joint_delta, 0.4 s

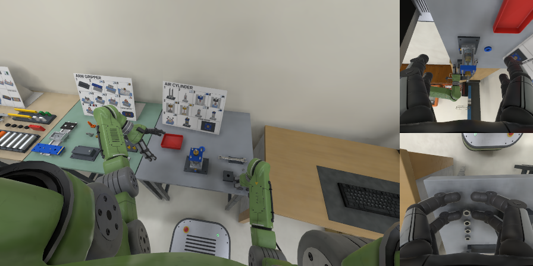R joints 0 -17 15 99 140 119 49, 371 -197 0, 0 0 -100, 0 100 0, 14, tips 18 -16 131, 18 15 131, -18 16 131, -18 -16 130. L joints 34 -12 78 33 142 165 -96, 449 280 202, 0 -64 -76, 100 0 0, 126, tips 18 74 147, 18 -74 147, -18 -74 147, -18 74 147. Torso joints 814. Base. Camera 105 11 832, 58 8 -81, 14 -99 0

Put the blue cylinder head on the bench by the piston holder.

R499498505525475542476501t500500500i500500500m500500500r500501500 L500496527478498502498500 T493 B500500500
